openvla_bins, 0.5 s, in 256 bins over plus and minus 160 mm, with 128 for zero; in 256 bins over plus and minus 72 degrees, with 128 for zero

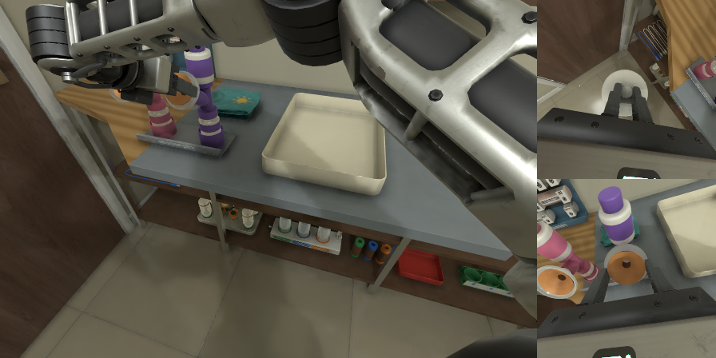R -181 -177 486, 25 -10 96, 95 21 -22, 61. L -512 -82 372, -24 24 94, 90 -30 31, 19. Base. Head -21 43. Camera 393, 0 -73 -68

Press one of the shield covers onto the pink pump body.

129 128 130 128 128 128 118 128 128 128 128 128 128 0 128 128 128 128 128
